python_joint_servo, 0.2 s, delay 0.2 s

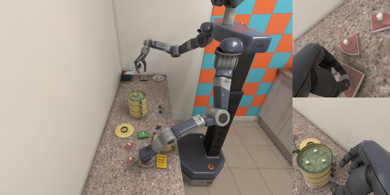R joints 42 61 -59 81 78 -73 8, 564 -119 321, -20 42 -88, 90 44 0, 22, tips 15 21 124, 15 72 125, 7 43 74, -10 40 66, -21 39 60. L joints 70 37 -58 58 44 -45 -21, 517 490 46, 1 0 -100, -99 -16 0, 2, tips 15 -34 124, 16 -57 125, 7 -45 63, -10 -42 56, -22 -41 51. Torso joints 711. Base. Camera 474 1012 872, 4 -81 -58, -100 -3 -3
right.servo_j([0.730, 1.068, -1.037, 1.412, 1.368, -1.267, 0.148])
right.gripper.move(0.022)
right.move_thumb(0.015, 0.021, 0.124)
right.move_index(0.015, 0.072, 0.125)
right.move_middle(0.007, 0.043, 0.074)
right.move_ring(-0.010, 0.040, 0.066)
right.move_little(-0.021, 0.039, 0.060)
left.servo_j([1.230, 0.641, -1.015, 1.009, 0.766, -0.788, -0.363])
left.gripper.move(0.002)
left.move_thumb(0.015, -0.034, 0.124)
left.move_index(0.016, -0.057, 0.125)
left.move_middle(0.007, -0.045, 0.063)
left.move_ring(-0.010, -0.042, 0.056)
left.move_little(-0.022, -0.041, 0.051)
torso.move(0.711)
base.move(0.000, 0.000, 0.000)

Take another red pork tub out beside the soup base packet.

right.move_middle(0.006, 0.043, 0.073)
right.move_little(-0.021, 0.039, 0.059)
left.servo_j([1.219, 0.632, -1.011, 0.990, 0.751, -0.765, -0.347])
left.gripper.move(0.000)
left.move_thumb(0.016, -0.048, 0.120)
left.move_index(0.018, -0.044, 0.120)
left.move_middle(0.007, -0.044, 0.063)
left.move_ring(-0.011, -0.042, 0.056)
left.move_little(-0.021, -0.041, 0.051)
